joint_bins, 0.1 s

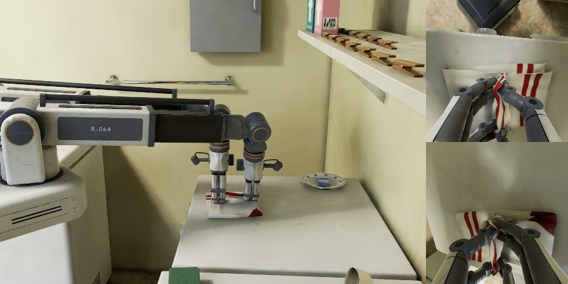R joints 27 85 156 20 -83 99, 609 -362 32, 19 28 -94, -58 -74 -33, 0, tips 0 -8 146, 12 5 146, -12 4 147. L joints -44 87 263 0 -87 -89, 542 -300 27, -1 1 -100, 68 73 0, 0, tips 0 8 147, 12 -8 148, -12 -7 147. Torso joints 653. Camera -296 -1256 575, 62 73 -28, 76 -65 -1

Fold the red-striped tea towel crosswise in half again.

127 129 128 128 127 129 0 128 128 128 128 128 128 128 128 128 128 129 127 128 127 130 0 128 128 128 128 128 128 128 128 128 128
